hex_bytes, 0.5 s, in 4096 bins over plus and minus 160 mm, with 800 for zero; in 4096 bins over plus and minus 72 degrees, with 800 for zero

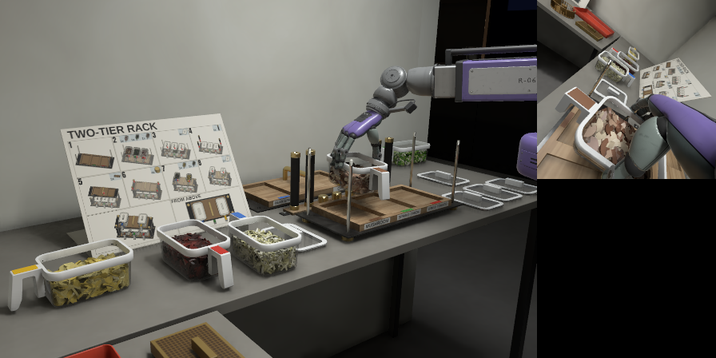R 233 320 1299, 0 100 1, -91 0 -41, 93, tips 15 -8 123, 21 105 117, 4 104 123, -13 107 119, -28 99 100. Base. Camera 1274, 0 27 96, 100 0 0

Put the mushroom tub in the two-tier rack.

94593B99780B7FD6D71BD800800800800800800800800800806811802800800800800800800
